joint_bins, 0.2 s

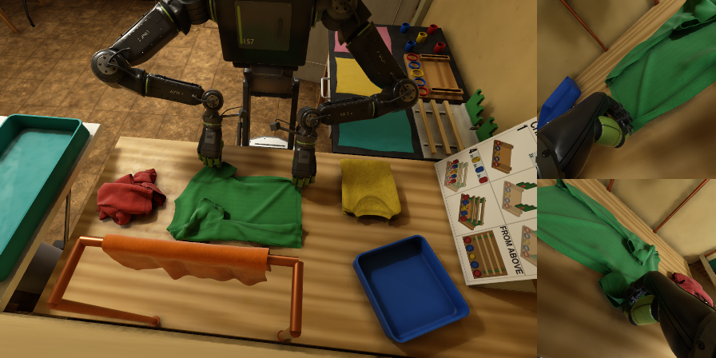R joints 71 43 -113 130 18 -82 107, 368 -137 16, 0 0 -100, 100 -7 0, 0, tips 16 47 121, 21 56 125, 4 55 124, -12 52 121, -28 54 109. L joints 46 46 -78 122 17 -78 78, 417 143 15, 1 -1 -100, -100 0 -1, 0, tips 16 -44 122, 21 -57 125, 4 -56 124, -12 -53 122, -27 -55 109. Torso joints 434. Base. Camera 900 92 812, -51 -5 -86, -10 100 0

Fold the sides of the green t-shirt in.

133 132 131 136 133 126 123 0 128 128 128 128 128 128 128 127 128 128 128 128 128 128 128 131 128 130 131 132 123 126 0 128 128 128 128 128 128 128 128 128 128 129 128 128 129 128 128 128 128 128
